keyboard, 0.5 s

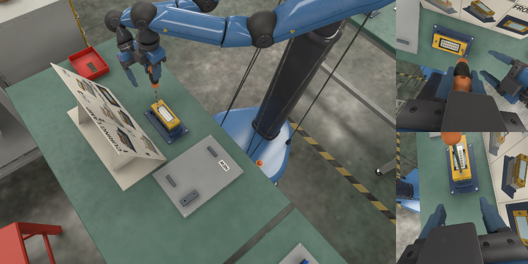R -165 872 705, 37 82 -44, -76 0 -65, 68. L -111 744 629, 2 100 -1, -71 2 71, 31. Base. Camera 1824, 5 88 48, 100 -5 0

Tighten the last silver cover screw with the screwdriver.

L> d1 f1 q29 x30
